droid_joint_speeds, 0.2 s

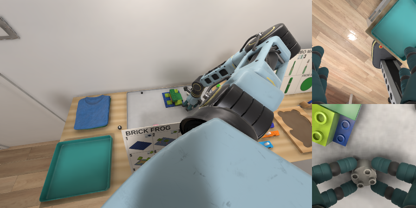R joints 13 98 -73 98 92 -29 102, 227 -539 4, 0 0 -100, -21 -98 0, 16, tips 19 -16 109, 19 17 109, -19 17 109, -19 -17 109. L joints 78 64 -54 100 -91 115 -56, 456 341 370, 0 0 -100, 0 -100 0, 112, tips 19 66 131, 19 -66 131, -19 -66 131, -19 66 131. Torso joints 727. Base. Head -48 55. Camera 101 -54 676, 38 -43 -82, -74 -67 0

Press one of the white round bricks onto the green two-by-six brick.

[0.00, 0.00, 0.00, 0.00, 0.00, 0.00, 0.00, 0.93, 0.000, 0.015, 0.000, 0.000, -0.013, 0.000, 0.000, -0.013, 0.000, 0.000, 0.013, 0.000, 0.00, 0.00, 0.00, 0.00, 0.00, 0.00, 0.00, 0.00, 0.000, 0.000, 0.000, 0.000, 0.000, 0.000, 0.000, 0.000, 0.000, 0.000, 0.000, 0.000, 0.000, 0.000, 0.000, 0.00, 0.00, 0.00]
